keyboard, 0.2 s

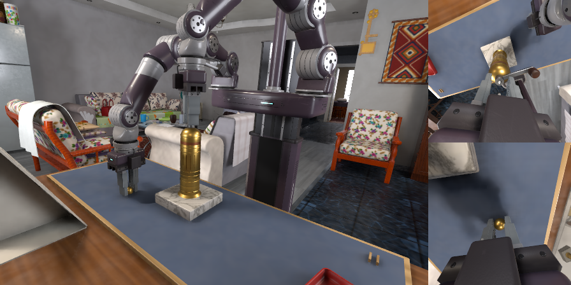R -247 315 617, 0 100 0, -57 0 -82, 24. L -58 87 581, 0 100 0, -36 0 93, 35. Base. Camera 344, 1 25 97, 100 -5 0

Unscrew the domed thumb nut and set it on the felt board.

R> f3 w1 x8 L> f3
